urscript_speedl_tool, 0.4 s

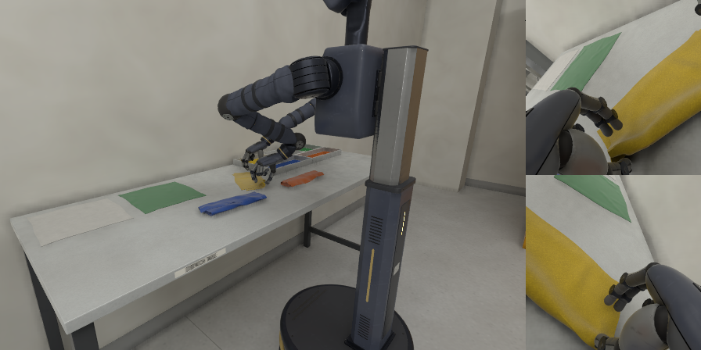R -52 378 1387, -13 99 -4, -93 -14 -33, 35, tips 15 22 124, 23 71 126, 6 72 126, -10 40 66, -21 39 59. L -5 381 1191, -21 98 -1, 98 21 6, 34, tips 15 -22 124, 24 -72 125, 7 -72 125, -10 -41 66, -21 -39 60. Base. Camera 1211, 0 29 96, 100 0 0

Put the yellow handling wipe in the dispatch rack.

speedl(in_tool([-0.001, 0.001, -0.005, 0.00, 0.00, 0.02]), a=5) # right
rq_move(163) # right
set_thumb([0.000, 0.000, 0.000]) # right
set_index([0.000, 0.000, 0.000]) # right
set_middle([0.000, 0.000, 0.000]) # right
set_ring([0.000, 0.000, 0.000]) # right
set_little([0.000, 0.000, 0.000]) # right
speedl(in_tool([0.001, 0.003, 0.003, -0.05, -0.01, 0.00]), a=5) # left
rq_move(164) # left
set_thumb([0.000, 0.000, 0.000]) # left
set_index([0.000, 0.000, 0.000]) # left
set_middle([0.000, 0.000, 0.000]) # left
set_ring([0.000, 0.000, 0.000]) # left
set_little([0.000, 0.000, 0.000]) # left
set_base([0.000, 0.000, 0.000])
